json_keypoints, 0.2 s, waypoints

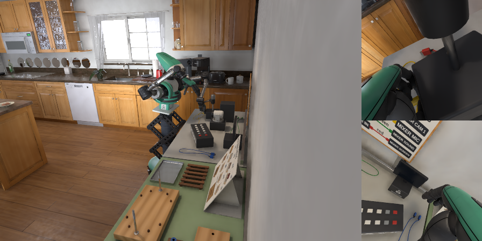R 408 -435 419, 0 0 -100, 100 0 0, 96, tips 15 -12 123, 21 106 124, 4 106 125, -13 107 122, -28 104 102. L 361 143 37, 16 4 -99, 23 -97 0, 0, tips 18 -36 105, 19 -57 108, 7 -45 62, -10 -43 55, -22 -42 51. Base. Camera 950 -2034 899, -34 86 -38, 93 36 -3
{"right": {"points": [407.5, -435.2, 539.5, 349.6, -435.2, 419.4, 465.6, -435.2, 419.5], "thumb": [14.9, -11.9, 123.1], "index": [21.1, 105.6, 124.2], "middle": [3.9, 106.2, 125.3], "ring": [-12.5, 106.7, 121.6], "little": [-28.2, 104.4, 102.2]}, "left": {"points": [341.8, 138.0, 155.7, 363.5, 133.0, 37.4, 358.9, 152.5, 37.4], "thumb": [17.9, -36.1, 105.1], "index": [19.1, -56.7, 108.0], "middle": [6.5, -44.8, 62.1], "ring": [-9.8, -43.1, 55.5], "little": [-21.8, -41.8, 50.9]}, "base": [0.0, 0.0, 0.000]}

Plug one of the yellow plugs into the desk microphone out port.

{"right": {"points": [407.2, -435.2, 539.9, 349.3, -435.3, 419.8, 465.3, -435.3, 419.9]}, "left": {"points": [306.0, 130.4, 147.1, 348.0, 122.1, 33.8, 341.0, 154.6, 33.7], "thumb": [17.4, -26.6, 106.5], "index": [17.2, -69.8, 107.2], "middle": [6.6, -42.9, 71.6], "ring": [-9.7, -40.5, 62.5], "little": [-21.4, -39.7, 56.9]}, "base": [-0.2, -0.1, 0.000]}
